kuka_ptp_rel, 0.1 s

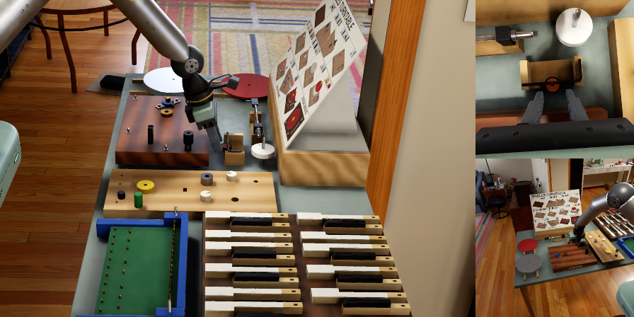R joints -45 48 -21 98 15 20 18, 589 264 798, 34 0 -94, 1 -100 0, 37. Torso joints 485. Base. Camera 542 -1275 1673, 5 86 -51, 100 -4 5

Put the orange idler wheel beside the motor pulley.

PTP_REL {A1 0.25, A2 0.54, A3 0.09, A4 -0.87, A5 0.01, A6 0.31, A7 0.00}
